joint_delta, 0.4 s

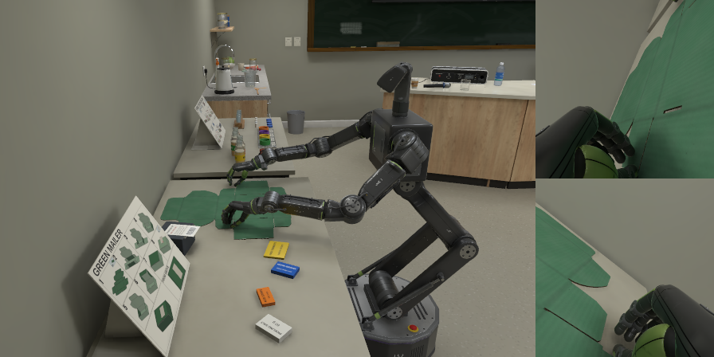R joints 53 26 -50 63 15 -38 42, 740 -217 818, 43 1 -90, 90 1 43, 9, tips 13 36 123, 21 60 126, 4 60 126, -12 61 122, -28 63 109. L joints 50 25 -38 59 64 -33 -48, 730 195 819, 53 1 -85, -61 69 -38, 8, tips 15 -37 124, 21 -60 126, 4 -60 126, -12 -61 122, -28 -63 109. Torso joints 362. Base. Camera 616 1665 1610, -2 -93 -38, -100 3 -1

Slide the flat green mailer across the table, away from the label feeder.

R502492497479502510496512t501488503i500500500m500500500r500500500l500501500 L502492499477515503479509t506510502i500500500m500500500r500500500l500500500 B407495506
